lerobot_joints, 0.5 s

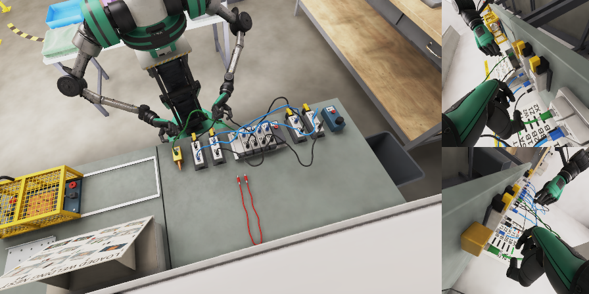R joints 26 58 -74 110 -78 -36 44, 475 -151 119, 98 -17 -12, 17 98 3, 10, tips 18 29 106, 17 65 108, 6 43 74, -10 40 66, -21 39 59. L joints 9 50 -42 108 -42 -1 2, 499 125 129, 97 -4 -24, 4 100 0, 10, tips 18 -29 107, 17 -65 108, 6 -44 74, -10 -40 66, -21 -39 59. Torso joints 369. Base. Camera 1048 -60 992, -45 11 -89, 41 91 -9
{"right_j1.pos": 26.2, "right_j2.pos": 58.3, "right_j3.pos": -74.3, "right_j4.pos": 109.9, "right_j5.pos": -77.8, "right_j6.pos": -36.2, "right_j7.pos": 44.2, "right_grip.pos": 10, "right_thumb_x.pos": 17.6, "right_thumb_y.pos": 28.8, "right_thumb_z.pos": 106.3, "right_index_x.pos": 17.5, "right_index_y.pos": 64.5, "right_index_z.pos": 108.1, "right_middle_x.pos": 6.4, "right_middle_y.pos": 43.2, "right_middle_z.pos": 73.9, "right_ring_x.pos": -10.1, "right_ring_y.pos": 40.0, "right_ring_z.pos": 65.8, "right_little_x.pos": -21.2, "right_little_y.pos": 38.6, "right_little_z.pos": 59.3, "left_j1.pos": 9.2, "left_j2.pos": 50.1, "left_j3.pos": -42.2, "left_j4.pos": 108.2, "left_j5.pos": -41.5, "left_j6.pos": -1.2, "left_j7.pos": 2.2, "left_grip.pos": 10, "left_thumb_x.pos": 17.7, "left_thumb_y.pos": -29.3, "left_thumb_z.pos": 106.6, "left_index_x.pos": 17.5, "left_index_y.pos": -65.0, "left_index_z.pos": 107.8, "left_middle_x.pos": 6.5, "left_middle_y.pos": -43.7, "left_middle_z.pos": 74.0, "left_ring_x.pos": -10.1, "left_ring_y.pos": -40.3, "left_ring_z.pos": 65.6, "left_little_x.pos": -21.2, "left_little_y.pos": -39.1, "left_little_z.pos": 59.5, "t1.pos": 369.4, "forward.pos": 0.0, "left.pos": 0.0, "turn_left.pos": 0.0}

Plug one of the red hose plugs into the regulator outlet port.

{"right_j1.pos": 25.6, "right_j2.pos": 69.8, "right_j3.pos": -70.5, "right_j4.pos": 121.2, "right_j5.pos": -62.5, "right_j6.pos": -38.7, "right_j7.pos": 36.5, "right_grip.pos": 12, "right_thumb_x.pos": 17.6, "right_thumb_y.pos": 27.8, "right_thumb_z.pos": 106.3, "right_index_x.pos": 17.3, "right_index_y.pos": 64.8, "right_index_z.pos": 108.0, "right_middle_x.pos": 6.4, "right_middle_y.pos": 43.4, "right_middle_z.pos": 73.3, "right_ring_x.pos": -10.1, "right_ring_y.pos": 39.8, "right_ring_z.pos": 65.7, "right_little_x.pos": -21.0, "right_little_y.pos": 38.7, "right_little_z.pos": 59.0, "left_j1.pos": 9.1, "left_j2.pos": 50.1, "left_j3.pos": -42.2, "left_j4.pos": 108.2, "left_j5.pos": -41.6, "left_j6.pos": -1.2, "left_j7.pos": 2.2, "left_grip.pos": 10, "left_thumb_x.pos": 17.9, "left_thumb_y.pos": -29.4, "left_thumb_z.pos": 106.6, "left_index_x.pos": 17.6, "left_index_y.pos": -64.6, "left_index_z.pos": 107.8, "left_middle_x.pos": 6.5, "left_middle_y.pos": -43.7, "left_middle_z.pos": 73.5, "left_ring_x.pos": -10.1, "left_ring_y.pos": -40.2, "left_ring_z.pos": 65.5, "left_little_x.pos": -21.0, "left_little_y.pos": -39.1, "left_little_z.pos": 59.4, "t1.pos": 369.4, "forward.pos": -0.1, "left.pos": 0.2, "turn_left.pos": 0.0}
